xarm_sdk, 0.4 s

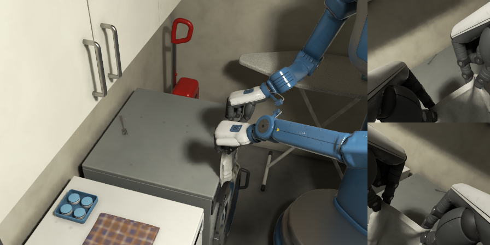R 558 -261 997, 26 2 -97, 77 -61 19, 0, tips 18 54 178, 29 71 178, 9 64 89, -14 62 79, -31 60 72. L 649 -170 997, -3 -27 -96, -60 78 -20, 0, tips 18 -52 178, 24 -72 178, 9 -64 89, -14 -61 79, -31 -60 71. Camera 1300 740 2044, -35 -68 -64, -89 46 0
right.set_servo_cartesian([558.3, -260.7, 996.7, 168.8, -10.0, 53.2])
right.set_gripper_position(0)
right.move_thumb(18.3, 54.0, 177.5)
right.move_index(28.9, 71.0, 178.2)
right.move_middle(9.3, 63.7, 89.1)
right.move_ring(-14.5, 61.6, 79.2)
right.move_little(-31.3, 59.6, 72.0)
left.set_servo_cartesian([649.5, -170.4, 996.9, -168.4, -10.5, -144.5])
left.set_gripper_position(0)
left.move_thumb(18.0, -52.1, 177.8)
left.move_index(24.1, -71.6, 177.8)
left.move_middle(9.2, -64.1, 89.2)
left.move_ring(-14.0, -61.2, 78.8)
left.move_little(-31.3, -59.5, 71.5)

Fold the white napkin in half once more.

right.set_servo_cartesian([580.9, -284.7, 977.3, 168.7, -10.1, 53.3])
right.set_gripper_position(1)
right.move_thumb(23.9, 85.8, 164.8)
right.move_index(29.1, 42.9, 164.7)
right.move_middle(9.3, 63.7, 89.2)
right.move_ring(-15.0, 61.2, 79.3)
right.move_little(-30.6, 59.6, 72.4)
left.set_servo_cartesian([674.2, -193.5, 978.5, -168.2, -10.3, -144.4])
left.set_gripper_position(3)
left.move_thumb(24.0, -86.0, 165.7)
left.move_index(29.3, -42.3, 164.9)
left.move_middle(9.2, -64.1, 89.3)
left.move_ring(-14.4, -61.9, 79.2)
left.move_little(-31.3, -59.4, 71.3)
